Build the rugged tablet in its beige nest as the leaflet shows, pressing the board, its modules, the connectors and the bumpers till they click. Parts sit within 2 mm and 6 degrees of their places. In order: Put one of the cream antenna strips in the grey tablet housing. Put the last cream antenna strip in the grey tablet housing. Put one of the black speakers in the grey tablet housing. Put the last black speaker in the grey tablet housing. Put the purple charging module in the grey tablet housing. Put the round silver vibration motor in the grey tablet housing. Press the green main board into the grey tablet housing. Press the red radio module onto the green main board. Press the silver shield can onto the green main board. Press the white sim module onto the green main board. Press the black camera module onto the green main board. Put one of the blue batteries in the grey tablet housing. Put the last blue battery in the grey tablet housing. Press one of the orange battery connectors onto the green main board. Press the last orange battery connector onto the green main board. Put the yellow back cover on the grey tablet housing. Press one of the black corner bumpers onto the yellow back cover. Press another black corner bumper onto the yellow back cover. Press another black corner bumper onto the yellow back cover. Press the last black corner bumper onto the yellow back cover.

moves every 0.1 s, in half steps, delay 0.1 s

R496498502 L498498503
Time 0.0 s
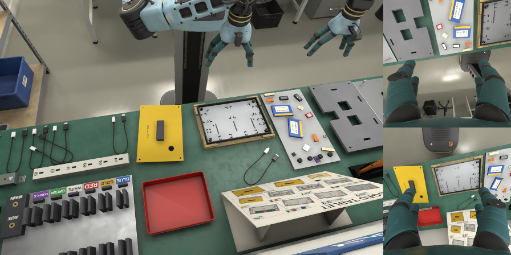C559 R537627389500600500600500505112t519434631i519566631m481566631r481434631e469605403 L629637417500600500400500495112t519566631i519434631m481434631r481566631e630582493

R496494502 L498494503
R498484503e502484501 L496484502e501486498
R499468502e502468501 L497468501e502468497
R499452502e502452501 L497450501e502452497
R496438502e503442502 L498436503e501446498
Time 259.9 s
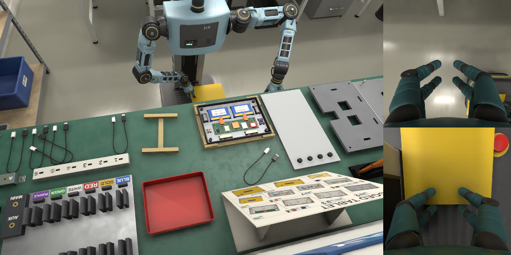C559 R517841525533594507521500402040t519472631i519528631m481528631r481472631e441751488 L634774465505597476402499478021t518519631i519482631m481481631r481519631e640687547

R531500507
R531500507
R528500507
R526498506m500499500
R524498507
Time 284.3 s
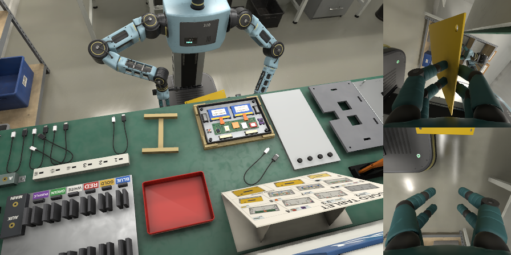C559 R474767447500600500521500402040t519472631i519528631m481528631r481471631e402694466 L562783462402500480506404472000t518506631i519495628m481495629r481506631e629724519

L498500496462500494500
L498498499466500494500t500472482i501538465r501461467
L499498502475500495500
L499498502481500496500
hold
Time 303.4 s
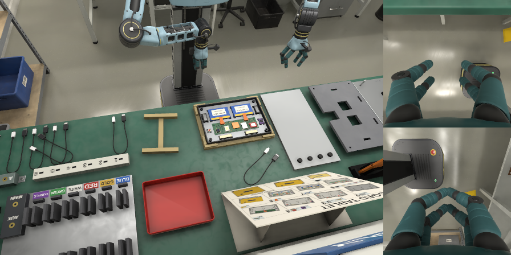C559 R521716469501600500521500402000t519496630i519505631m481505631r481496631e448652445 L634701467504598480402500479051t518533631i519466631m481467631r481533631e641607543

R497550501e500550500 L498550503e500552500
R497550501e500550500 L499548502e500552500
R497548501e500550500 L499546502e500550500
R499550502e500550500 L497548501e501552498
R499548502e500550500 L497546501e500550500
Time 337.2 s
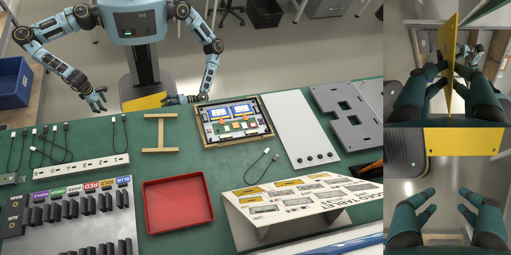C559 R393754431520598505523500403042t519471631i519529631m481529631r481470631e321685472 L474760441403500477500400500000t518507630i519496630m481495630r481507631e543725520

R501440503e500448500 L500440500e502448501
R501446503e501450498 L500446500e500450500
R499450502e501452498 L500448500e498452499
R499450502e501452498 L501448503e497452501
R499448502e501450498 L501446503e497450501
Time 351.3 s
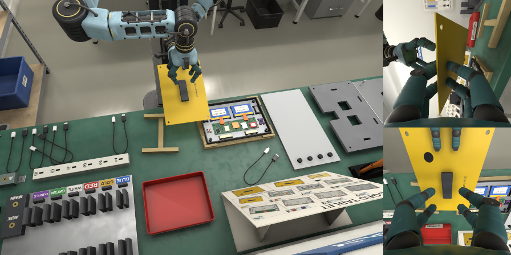C559 R505658395500600500598500519042t519471631i519529631m481529631r481470631e429604395 L500674420519484403503599484000t518505629i519494631m481493631r481504628e537646521

Lt500477487i500543459 B549538500
B546535500
Lr501464471 B542532500
B537529500
B532525500
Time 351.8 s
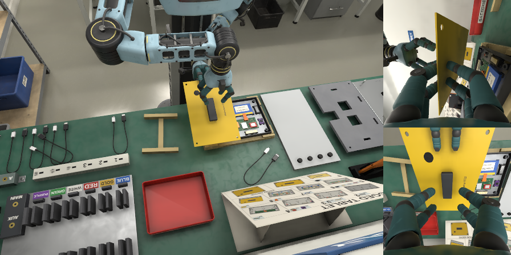C559 R531658374500600500598500519042t519471631i519529631m481529631r481470631e455604374 L526674399519484403503599484000t518505629i519494631m481493631r481504628e563646500

Lm500543457 B526520500
B519514500
B512509500
B505505500
Li500543458m500542458r500465472
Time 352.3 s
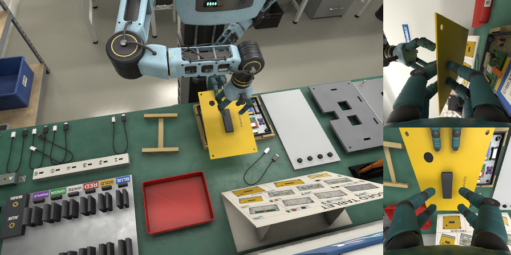C559 R544658364499600501598500519042t519471631i519529631m481529631r481470631e467604363 L539674389519484403503599484000t518505629i519494631m481493631r481504628e576646489

hold
hold
Lt501477487m500543457
hold
hold
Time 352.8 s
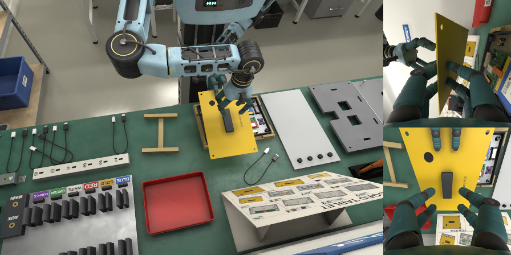C559 R543658364500600500598500519042t519471631i519529631m481529631r481470631e468604363 L538674389519484403503599484000t518505629i519494631m481493631r481504628e576646489

hold
hold
hold
Li500543457m500543456r500465473
hold
hold
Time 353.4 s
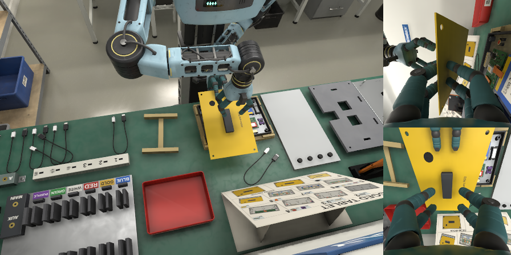C559 R544658364500600500598500519042t519471631i519529631m481529631r481470631e468604363 L539674389519484403503599484000t518505629i519494631m481493631r481504629e576646489

R500510500502500501500
R501522498506500501500
R501536494518500501500
R502544492530500501500
R501550491534500501500 Lt500478488i500543456m500543455r500466474
R501552494532500500500
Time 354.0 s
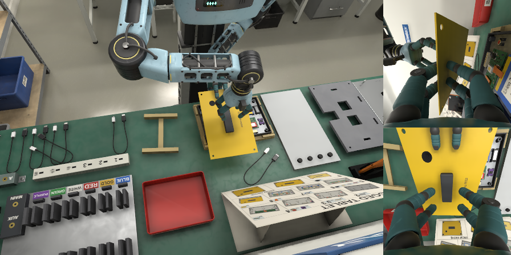C559 R544663363499600509598499519042t519471631i519529631m481529631r481470631e468607364 L538674389519484403503599484000t518505629i519494631m481493631r481504629e576646489

R500546500522500501500
R500538504
R499528506
R499520506
R500514504
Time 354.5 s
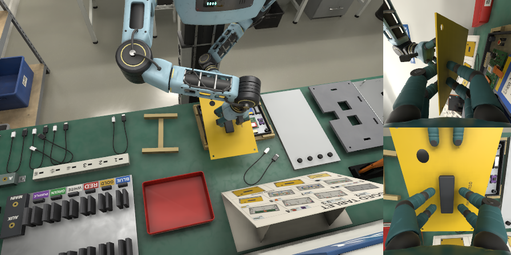C559 R544673363498597525598498519042t519471631i519529631m481529631r481470631e471612366 L539674389519484403503599484000t518505629i519494631m481493631r481504629e576646489

R500512504
R500510504 Li500543455r500466475
R500508504
hold
R501502503
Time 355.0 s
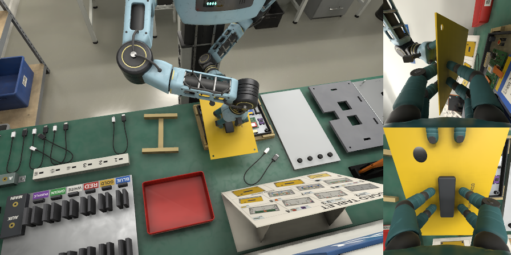C559 R544676363498597525598498519042t519471631i519529631m481529631r481470631e471613366 L539674389519484403503599484000t518505629i519494631m481493631r481504629e576646489

hold
R501500503
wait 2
Rt500505500i500495500m500495500r500505500 Lm500543454r500466476
hold
Rt500505500i500495500m500495500r500505500
Rt500505500i500495500m500495500r500505500
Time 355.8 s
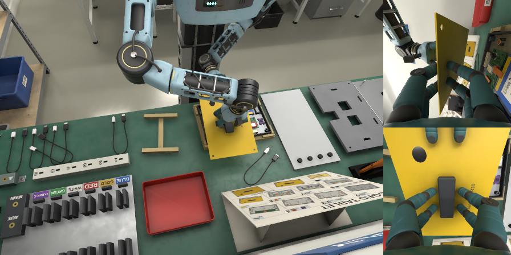C559 R544676363498597525598498519038t519473631i519527631m481527631r481472631e471613366 L539674389519484403503599484000t518505629i519494631m481493631r481504629e576646489

Rt500505500i500495500m500495500r500505500
Rt500505500i500495500m500495500r500505500
Rt500500499i500498500m500498500r500505500
Rt500513496i500482494m500482494r500518494 Lt501478488i500543454m500543453r500467476
Rt500524489i500465481m500465482r500534482
Rt500533482i500454468m500455469r500545469
hold
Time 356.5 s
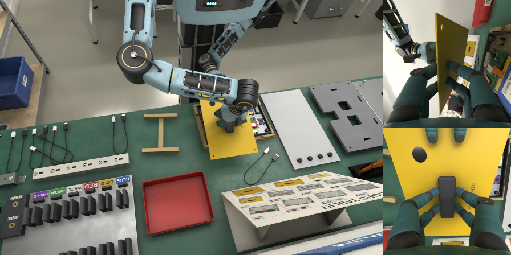C559 R544676363498597524598498519023t519480630i519520631m481520631r481480631e471613366 L539674389519484403503599484000t518506629i519494631m481493631r481505629e576646489

Rt500531483i500456469r500543470
Rr500543471
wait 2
Lt500489495i500528481m500528480r500482490
Lt500499500i500499500m500501500r500501500
Lt500502500i500498500m500498500r500502500
Lt500504500i500496499m500496499r500504500
L499500502500500500500t500512501i500488499m500490499r500511501
Lt500527501i500474498m500476499r500527501
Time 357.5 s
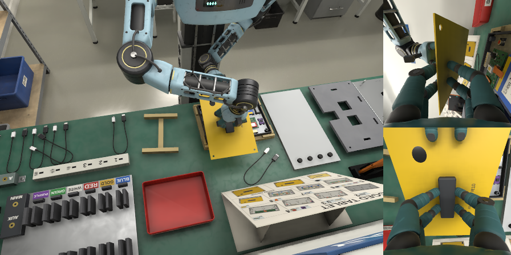C559 R544676363498597525598498519023t519481630i519520631m481520631r481481630e471613366 L538674389519484403503599484001t518508629i519490632m481490631r481507629e576646489

L501500503t500529501i500472499m500473500r500531501
Lt500519500i500480499m500480500r500522501
Li500491500
hold
hold
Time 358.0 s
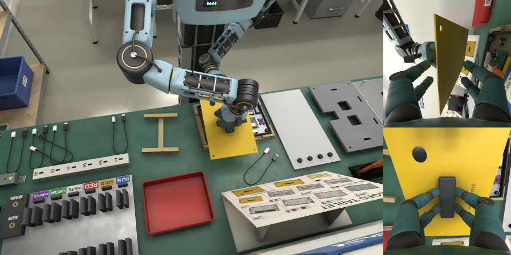C559 R544676363498597525598498519023t519481630i519520631m481520631r481481630e471613366 L539674389519484403503599484059t518538631i519463631m481463631r481537631e576646489

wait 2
Le516510489
Rt500530484m500456469 Le527514481
L500500507
L498502515
L496504527
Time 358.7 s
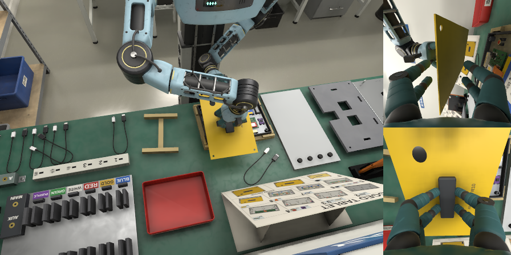C559 R544676363498597524598498519023t519481630i519520631m481520631r481481631e471613366 L539674389519484403503599484060t518538631i519462631m481462631r481538631e579647487

L494506538
L490506550
L488508556e512496512
L488508553498508496500e524500507
L487508546495516493500e537502503
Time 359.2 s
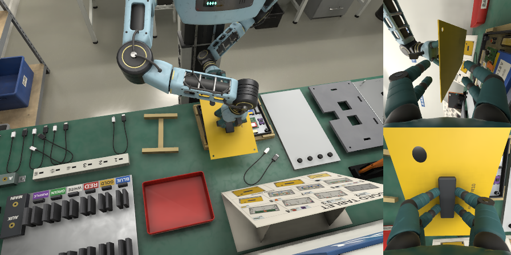C559 R544676363498597524598498519023t519481630i519520631m481520631r481481631e471613366 L537675397519484403503599484060t518538631i519462631m481462631r481538631e580646490

L486506543494526487500
L484508546491534483500
L486510552491540481500e573500499
L490512557491542481500e580500494
L495514560492542479500
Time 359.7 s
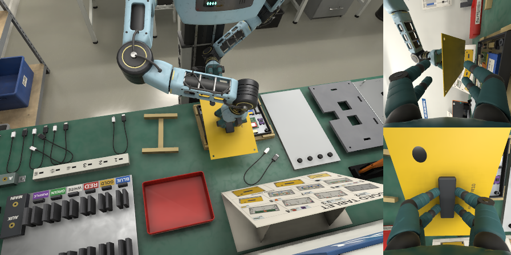C559 R544676363498597524598497519023t519481630i519520631m481520631r481481631e471613366 L533677407499479402509597479060t518538631i519462631m481462631r481538631e590646491

L499514562492542479500
L502514564492542479500
L504516565492542479500
L506512550493532484500
L502508529
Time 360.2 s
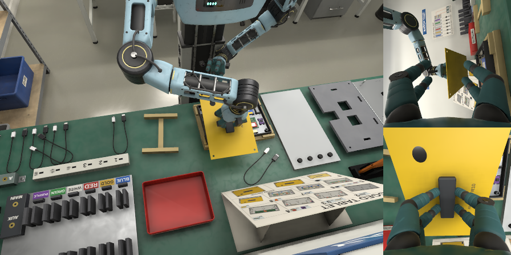C559 R544676363498597524598498519023t519481630i519520631m481520631r481481631e471613366 L532680420466477409515594470060t518538631i519462631m481462631r481538631e607644490

L500504512
hold
hold
hold
hold
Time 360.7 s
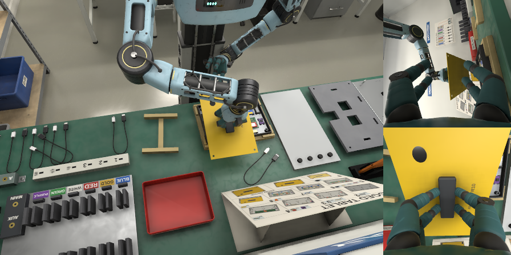C559 R544676363498597524598498519023t519481630i519520631m481520631r481481631e471613366 L532681423458476412516593467060t518538631i519462631m481462631r481538631e610644489

Rt500529485i500455468m500456468r500543470
hold
L497500501
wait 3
L506506525497514494500
R499498502500498500500 L514512548496528486500
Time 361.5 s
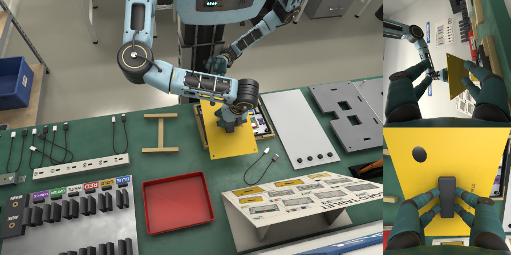C559 R544676363498597524598498519023t519481630i519520631m481520631r481481630e471613366 L532681423458476413516593467060t518538631i519462631m481462631r481538631e610644489

R499500502498494499500 L524516563495538481500
R499500502498492499500 L530518568494540478500
R498502503499490497500 L536520570493542477500
R496502502499490497500 L540520570493542477500
R496502502499486497500 L547520567493542477500
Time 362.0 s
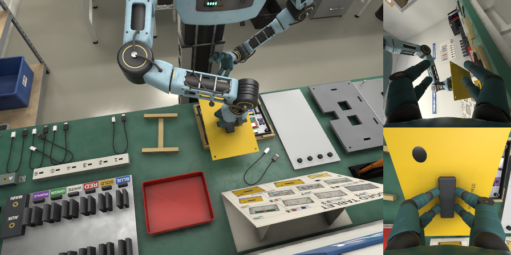C559 R544676363498597524597497523023t519481630i519520631m481520631r481481630e471613366 L537685437433481428520589459060t518538631i519462631m481462631r481538631e622639487

R496502502498484499500 L550518564494542478500
R496502502497482498500 L558516564494542478500
R496504502497480498500 L563516562493542477500
R496504502498476496500 L570514559494540475500
R495506501498474496500 L573512557494540475500
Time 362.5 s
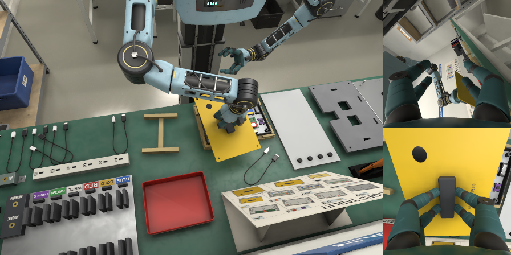C559 R543678364496598522593496535023t519481630i519520631m481520631r481481630e471613366 L549689451412492453520584449060t518538631i519462631m481462631r481538631e636630482

R495506501498472496500 L578510553494540475500
R495506501498470496500 L582508550494540475500
R494506503496470495500 L585506545493540473500
R494508503496468495500e499492497 L588502540493538473500
R492508502496468495500 L590498536493538473500
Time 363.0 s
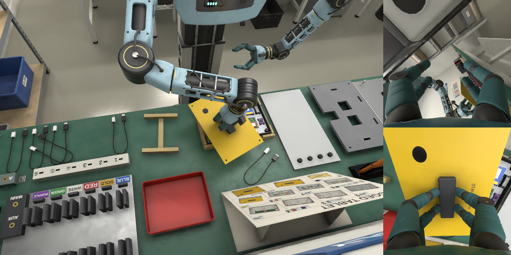C559 R543679364495598519584494554023t519481630i519520631m481520631r481481630e471613366 L566691462402509480519577440060t518538631i519462631m481462631r481538631e647617476

R492506502496468495500 L593496531493538473500
R494506503496468495500 L594494525491536472500
R495506501496468495500 L593492520489536471500
R495508501498468496500 L591490514489536471500
R493508500498468496500 L588490508488534470500
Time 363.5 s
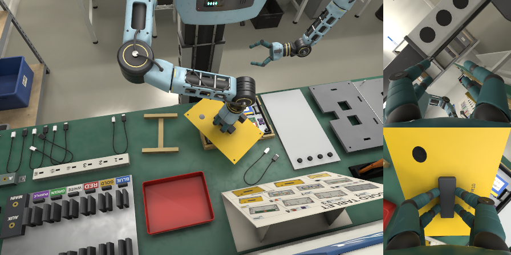C559 R542681364494599515568493573023t519481630i519520631m481520631r481481630e470613366 L586691468404529505518569430060t518538631i519462631m481462631r481538631e654602472

R492508502497468494500 L585490501486534469500
R494506503497468494500 L580490494486532469500
R494506503496468495500 L578492485483532469500
R494506503496468495500 L573494478481530468500
R494508503496468495500 L569496469479530469500
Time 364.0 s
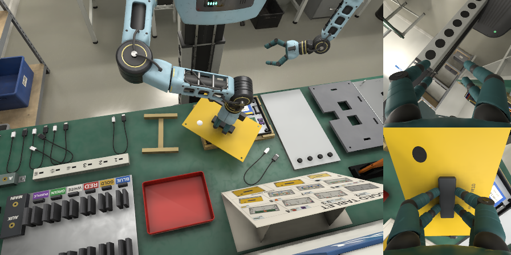C559 R541683364494599511549493587023t519481630i519520631m481520631r481481630e469613366 L604689468417551522514558419060t518538631i519462631m481462631r481538631e656587470

R494508503496468495500 L565496459479528469500
R494506503496466495500 L561496452479526469500
R493506500496466495500 L558498444477524468500
R492506502498468496500 L555498437475524467500
R492508502498468496500t500529486 L553496429473524468500
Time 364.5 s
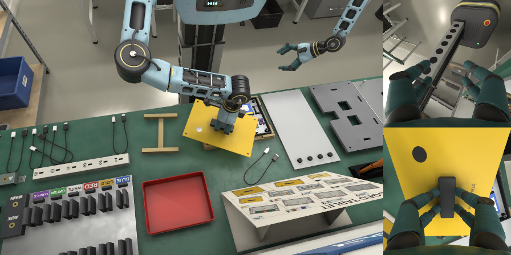C559 R540685364495600507526495596023t519481630i519520631m481520631r481481630e468612366 L619690458437572527508541409060t518538631i519462631m481462631r481538631e656578468

R494508503496468495500 L551492421473522468500
R494508503496468495500 L551488416471520467500
R494506503496468495500 L549486413471518467500
R494506503496468495500 L546482409471516467500
R493506500496470495500 L546476406469516466500
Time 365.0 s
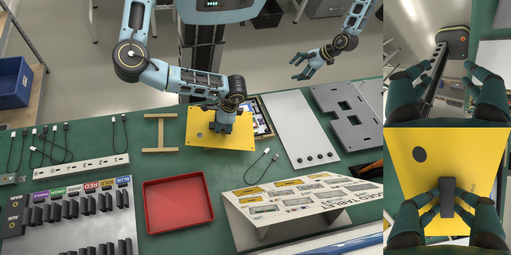C559 R539687364497600504502497600023t519481630i519520631m481520631r481481631e467612366 L631688441460590519501521402060t518538631i519462631m481462631r481538631e655572467

R493506500498472496500 L546470402469514466500
R495506501498474496500e495492497 L544462401467512465500
R494506503498478496500 L541456399466512466500
R496504502499482497500 L541450399466510466500e495482501
R496500502499488497500 L539444398465510468500
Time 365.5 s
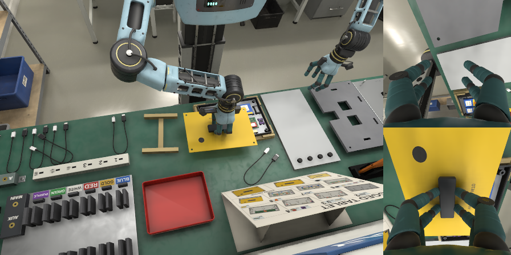C559 R538689364499600501484499599023t519481630i519520631m481520631r481481631e465611366 L641683421482598503494502400060t518538631i519462631m481462631r481538631e654567466

L537438401467508469500
L531440412471506471500
R497498501500498500500 L518456441479504481500
L508476470
hold
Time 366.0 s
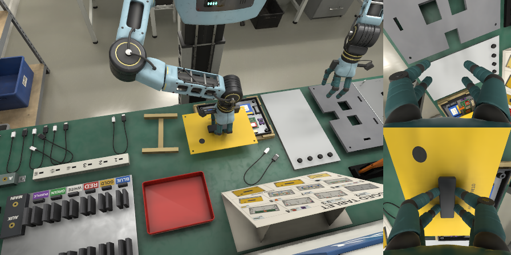C559 R538689364500600501478499598023t519481630i519520631m481520631r481481631e465611366 L649671401504598481487482403060t518538631i519462631m481462631r481538631e653564467

hold
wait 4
R496498500 L496498502
hold
hold
hold
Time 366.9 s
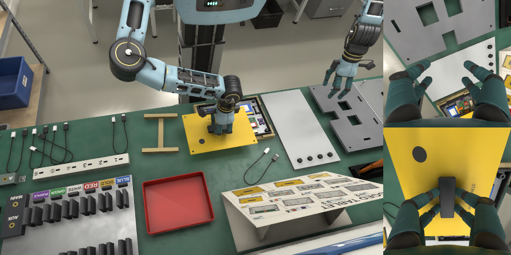C559 R538689364500600501478499598023t519481630i519520631m481520631r481481631e465611366 L649670400504598480486481403060t518538631i519462631m481462631r481538631e653564467

R498498503
R501498505
R504498509t500528487i500455467
R509498512
R511498516
R516498521
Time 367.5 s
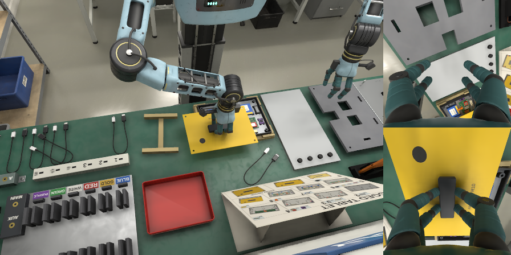C559 R538689365500600501478499598023t519481630i519520631m481519631r481480631e465611366 L649670400504598480486481403060t518538631i519462631m481462631r481538631e653564467

R521500524
R523500528
R527498532
R530498536
R536498542
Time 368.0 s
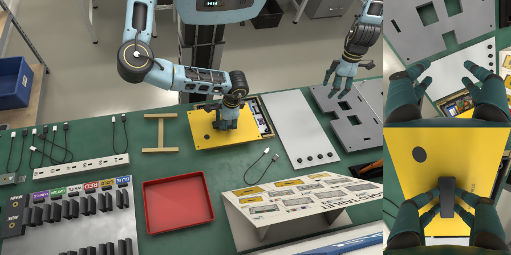C559 R543689369500600501478499598023t519481630i519520631m481519630r481480631e470612366 L649670400504598480486481403060t518538631i519462631m481462631r481538631e653564467

R538498543
R539500544
R539504544
R532514537
R523522528
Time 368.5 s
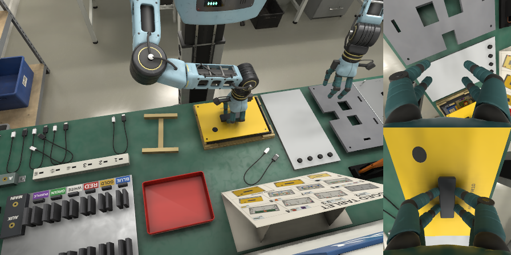C559 R551689378500600501478499598023t519481630i519519631m481519630r481480631e478615367 L649670400504598480486481403060t518538631i519462631m481462631r481538631e653564467

R513526517
R505524507
R500518504
R496512502
R497508501
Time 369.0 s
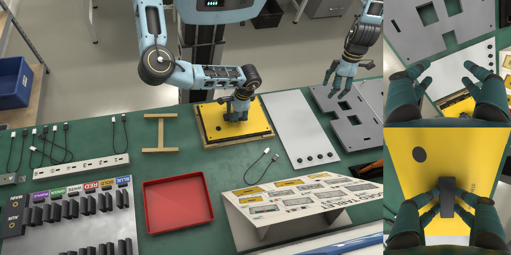C559 R555695382500600501478499598023t519481630i519519631m481519630r481480631e482618369 L649670400504598480486481403060t518538631i519462631m481462631r481538631e653564467

R497506501
R499506502
R499506502
hold
R497504501
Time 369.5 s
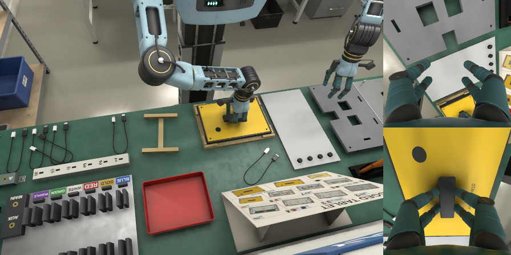C559 R555696382500600501478499598023t519480630i519519631m481519630r481480631e483619369 L649670400504598480486481403060t518538631i519462631m481462631r481538631e653564467

R497504501
hold
R497504501
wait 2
R497502501
R497500501t500522491i500464478m500464478r500535479
Rt500508498i500486495m500486495r500513495
Rt500499500i500501500m500501500r500499500
Rt500497500i500503500m500503500r500497500
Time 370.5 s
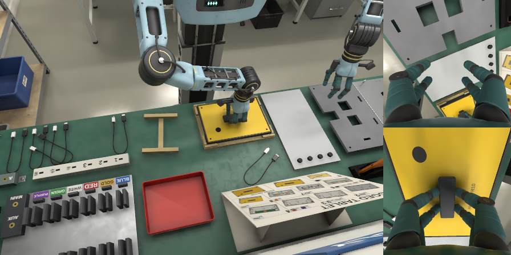C559 R555697382500600501478499598024t519480631i519520631m481520631r481480631e483619369 L649670400504598480486481403060t518538631i519462631m481462631r481538631e653564467

R496500502t500495500i500504500m500504500r500495500
Rt500492500i500508500m500508500r500492500
Rt500491500r500491500
Rt500492500i500505500m500505500r500492500
R497496501t500494500i500502500m500502500r500494500 L496498500499502497500
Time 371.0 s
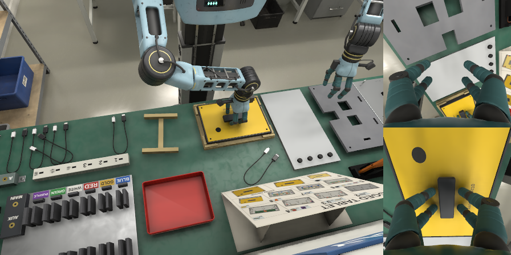C559 R555697382500600501478499598042t519471631i519528631m481528631r481471631e483619369 L649670400504598480486481403060t518538631i519462631m481462631r481538631e653564467

R497484501 L491502488501504498500
R496466500t500502500i500495499m500495499r500504500 L483508469502510497500t500496500i500504500m500504500r500496500
R489444498t500512498i500483496m500483496r500518497 L473516447505516496500t500491500i500513499m500513499r500487499
R476428493t500504500i500494499m500494499r500506500 L464520428504522493500t500496500i500504500m500505500r500496500
R442436485t500500501i500505501m500505501r500498501 L459524411505526491500t500495500i500505500m500505500r500495500
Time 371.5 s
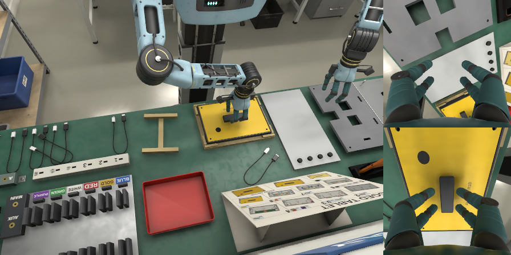C559 R554690381500600501478499598031t519473630i519521629m481521629r481476630e481617368 L646672394505598482479483404048t518532631i519468631m481468631r481532631e655571466

R405454472 L456526400505528491500t500490500i500510500m500510500r500490500e482750476
R377474465 L450526395506530490500t500488500i500512500m500512500r500488500e456732440
R365484461e370462505 L441526387504534489500t500488500i500512500m500512500r500488500
R359488459e370460517 L437524382505536487500t500488500i500512500m500512500r500488500
R359486459 L438522380504536486500t500496499i500507498m500506498r500493498
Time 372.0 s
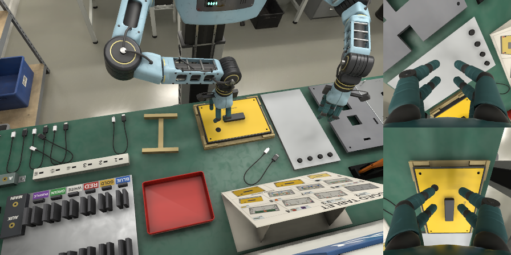C559 R533682375501600501478500598042t519470631i519529631m481529631r481471631e461610366 L637678373506599485458489410022t518519631i519480631m481481631r481520631e652615458

R361484460 L440518381504536486500t500486495i500522491m500522491r500478491
R361482460 L441516382502536485500t500496500i500504500m500504500r500496500
R360482462 L443514383501536487500t500499501m500500502
R360482462 L446516387499536486500t501500500i500501500m500502500r500498500
R360482462 L455530407498530487500t501486493i500521488m500522488r500478488
